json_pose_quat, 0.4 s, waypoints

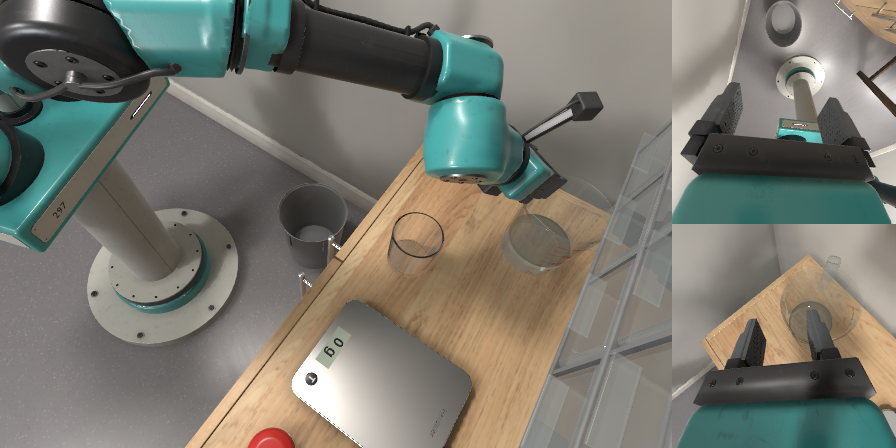R 917 19 987, 66 48 -57, 62 -78 7, 52. L 547 287 1080, 0 0 -100, 0 -100 0, 94. Camera 729 -395 1419, -11 49 -87, 96 28 4
{"right": {"position": [0.917, 0.019, 0.987], "rotation": [0.125, -0.832, -0.308, -0.445], "gripper": 0.052}, "left": {"position": [0.547, 0.287, 1.080], "rotation": [0.001, 1.000, -0.001, 0.001], "gripper": 0.094}}

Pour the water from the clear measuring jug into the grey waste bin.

{"right": {"position": [0.949, 0.044, 0.952]}}
